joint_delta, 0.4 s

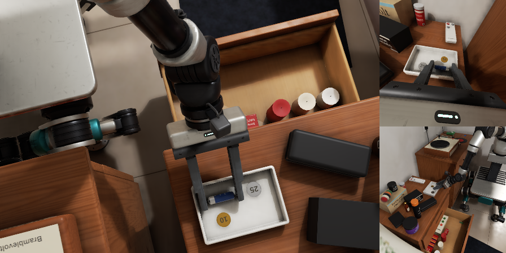R joints 28 68 -1 90 81 -43 151, 470 -464 565, 0 -79 -62, -100 -1 0, 57. Torso joints 10. Camera 412 -449 1376, 4 15 -99, 97 -25 0

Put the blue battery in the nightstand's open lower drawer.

R499505498500490501515483
